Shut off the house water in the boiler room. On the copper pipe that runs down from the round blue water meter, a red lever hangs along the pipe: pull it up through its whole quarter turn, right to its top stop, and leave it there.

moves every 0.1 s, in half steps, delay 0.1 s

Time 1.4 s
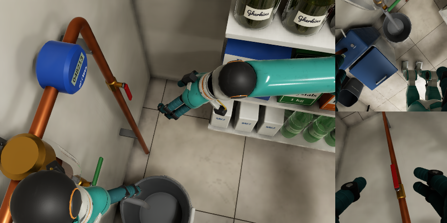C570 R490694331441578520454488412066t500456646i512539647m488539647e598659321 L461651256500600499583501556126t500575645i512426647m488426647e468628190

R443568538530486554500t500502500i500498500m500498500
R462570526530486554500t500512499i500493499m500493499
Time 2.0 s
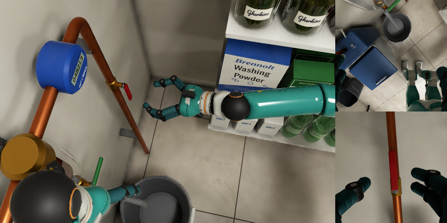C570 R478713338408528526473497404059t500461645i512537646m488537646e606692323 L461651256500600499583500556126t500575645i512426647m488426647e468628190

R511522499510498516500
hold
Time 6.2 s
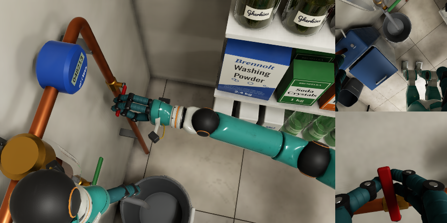C570 R455702327402501520503401516006t500482645i512505645m488507646e583717295 L461652256500600499583500556126t500575645i512426647m488426647e468628190

R506490500499500502500
hold
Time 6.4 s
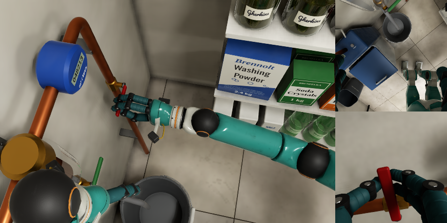C570 R455702327402501520503402517006t500482645i512504645m488507646e582717294 L461652256500600499583500556126t500575645i512426647m488426647e468628190

hold
R508490499t500512495i500494497m500491496
R510490498t500504499i500498499m500497499
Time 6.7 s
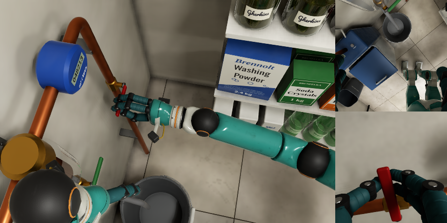C570 R455702327402501520503402517006t500482645i512504645m488507646e582717295 L461652256500600499583500556126t500575645i512426647m488426647e468628190

R517490496t500499500i500501500m500501500
R528490495t500498500i500502500m500502500
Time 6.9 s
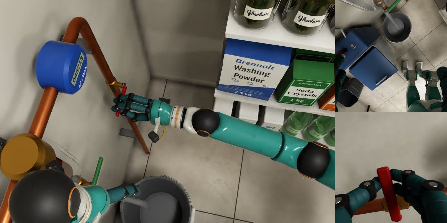C570 R455702327402501520503402517008t500480646i512505646m488508647e583717295 L461652256500600499583500556126t500575645i512426647m488426647e468628190

R545494491t500499499i500503499m500503499
R554496489t500500498i500504499m500503499
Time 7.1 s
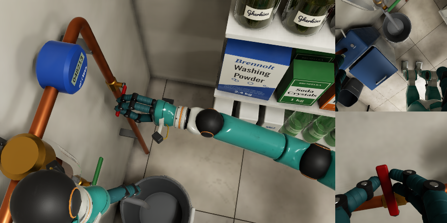C570 R459701327402500520503402517014t500476646i512506646m488509647e584720294 L461651256500600499583500556126t500575645i512426647m488426647e468628190

R561500487t500491499i500519501m500516500
R566502488t500482500i500525502m500524501
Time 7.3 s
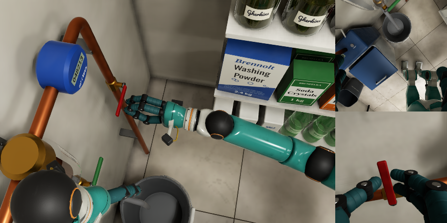C570 R465701325402500520503402517015t500477645i512508645m488511646e589725294 L461651256500600499583500556126t500575645i512426647m488426647e468628190

R562500490i500525502m500523501
R550500490t500492500m500515500
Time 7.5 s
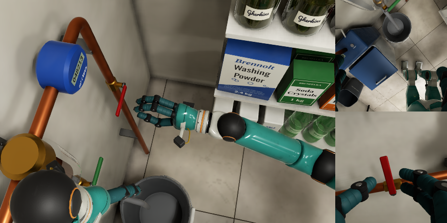C570 R473701324402500520503402517041t500467645i512524647m488525647e595730293 L461651256500600499583500556126t500575645i512426647m488426647e468628190

R536500492t500499500
R524500494
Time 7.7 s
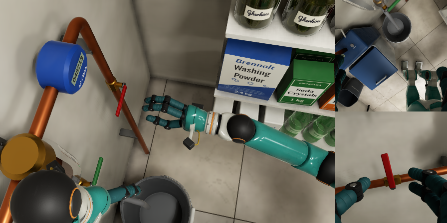C570 R478701323402500520503402517055t500461645i512533647m488534647e599734292 L461651256500600499583500556126t500575645i512426647m488426647e468628190

hold
hold
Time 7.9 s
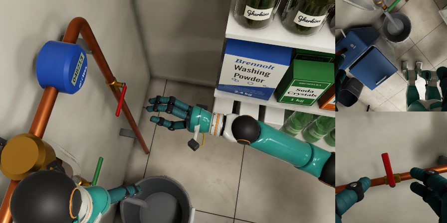C570 R480701322402500520503402517056t500462645i512535647m488535647e601735292 L461651256500600499583500556126t500575645i512426647m488426647e468628190

R500500500
hold
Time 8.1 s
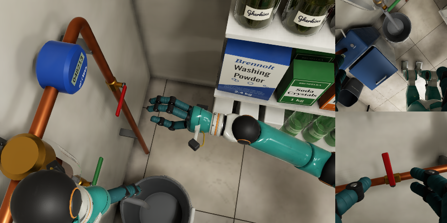C570 R480701322402500520503402517055t500463645i512535647m488536647e601735292 L461651256500600499583500556126t500575645i512426647m488426647e468628190

hold
hold
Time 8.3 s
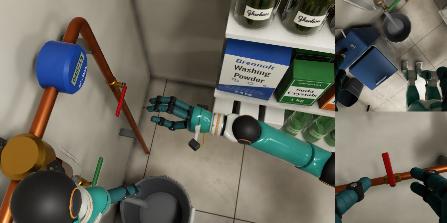C570 R480701322402500520503402517055t500463645i512535647m488536647e602735292 L461651256500600499583500556126t500575645i512426647m488426647e468628190

hold
hold
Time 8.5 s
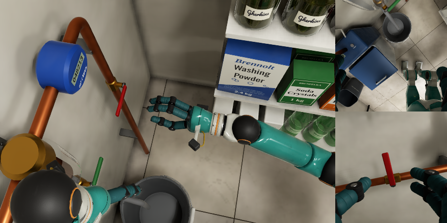C570 R480701322402500520503402517055t500463645i512535647m488536647e602735292 L461651256500600499583500556126t500575645i512426647m488426647e468628190

hold
hold
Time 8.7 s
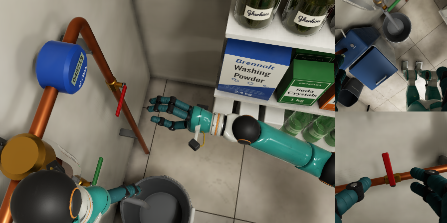C570 R480701322402500520503402517055t500463645i512535647m488536647e602735292 L461651256500600499583500556126t500575645i512426647m488426647e468628190

done
